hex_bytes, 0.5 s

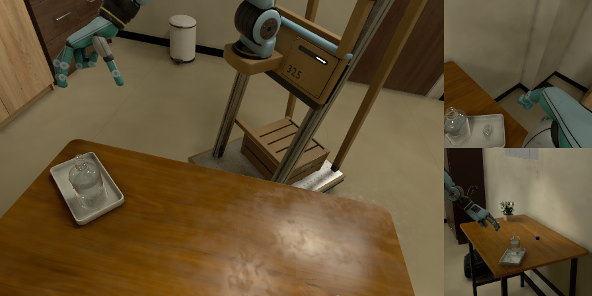R -261 351 534, 9 89 -45, -97 -2 -23, 96, tips 15 -12 123, 24 106 124, 6 106 125, -10 40 66, -22 39 60. Camera 576, 7 71 71, 99 -10 0

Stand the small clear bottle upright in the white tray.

7C678C772800800800000800800800800800800800800800800800800800800800
